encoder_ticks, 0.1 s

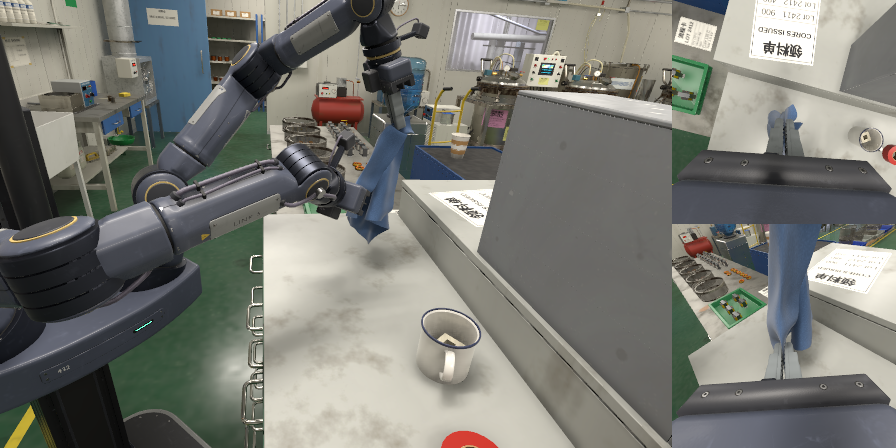R joints -23 83 73 55 -55 45 -26, 426 399 163, -9 86 -51, 100 8 -5, 3. L joints 62 25 85 60 -68 103 -132, 455 497 319, 21 30 -93, 82 -57 0, 3. Torso joints 576. Camera 790 -213 456, -50 75 -43, 82 57 6
1787,2995,2881,2678,1427,2555,1756,3,2758,2331,3015,2727,1274,3221,552,3,576

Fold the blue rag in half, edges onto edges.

1772,2895,2815,2724,1411,2612,1930,0,2708,2341,2965,2704,1287,3231,551,6,576
